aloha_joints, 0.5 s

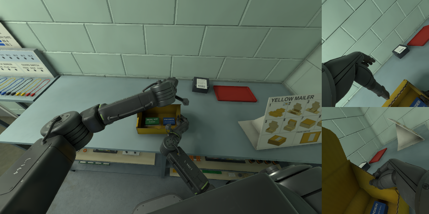R joints -7 4 -22 104 -76 -70 162, 488 -231 917, 96 -13 -23, -13 -99 0, 0, tips 14 34 105, 18 44 106, 6 44 106, -10 46 101, -21 43 92. L joints 70 0 -80 92 19 -68 63, 530 -194 1075, 34 -20 -92, -79 48 -39, 81, tips 12 10 103, 18 -88 104, 3 -90 106, -11 -90 102, -23 -88 86. Torso joints 797. Base. Head -15 49. Camera 128 -21 1464, 63 -17 -76, -27 -96 0
[1.229, 0.008, -1.393, 1.603, 0.324, -1.187, 1.095, 1.00, 0.012, 0.010, 0.103, 0.018, -0.088, 0.104, 0.003, -0.090, 0.106, -0.011, -0.090, 0.102, -0.023, -0.088, 0.086, -0.131, 0.078, -0.385, 1.812, -1.319, -1.214, 2.830, 0.00, 0.014, 0.034, 0.105, 0.018, 0.044, 0.106, 0.006, 0.044, 0.106, -0.010, 0.046, 0.101, -0.021, 0.043, 0.092, 0.797, 0.000, 0.000, 0.000, -0.269, 0.854]

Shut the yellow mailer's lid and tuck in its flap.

[1.242, 0.012, -1.386, 1.522, 0.527, -1.136, 0.947, 1.00, 0.013, 0.011, 0.104, 0.018, -0.089, 0.104, 0.003, -0.090, 0.105, -0.011, -0.090, 0.102, -0.023, -0.088, 0.086, -0.131, 0.079, -0.384, 1.807, -1.319, -1.213, 2.837, 0.01, 0.014, 0.033, 0.105, 0.018, 0.044, 0.106, 0.007, 0.044, 0.106, -0.010, 0.046, 0.101, -0.020, 0.044, 0.092, 0.797, 0.000, 0.000, 0.000, -0.268, 0.854]
